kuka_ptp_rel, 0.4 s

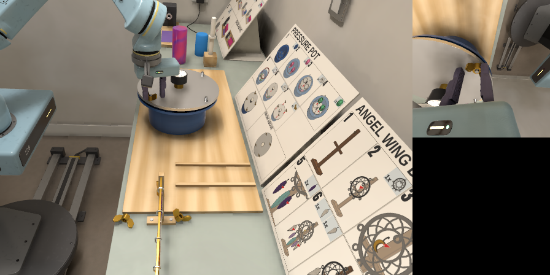R joints -48 53 -82 113 34 83 172, 506 -20 134, 0 0 -100, -95 -30 0, 32. Torso joints 447. Base. Camera 565 -737 549, 11 79 -60, 99 -8 8

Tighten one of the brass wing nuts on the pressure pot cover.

PTP_REL {A1 -0.74, A2 1.31, A3 -3.16, A4 -0.11, A5 -0.82, A6 3.66, A7 -2.59}
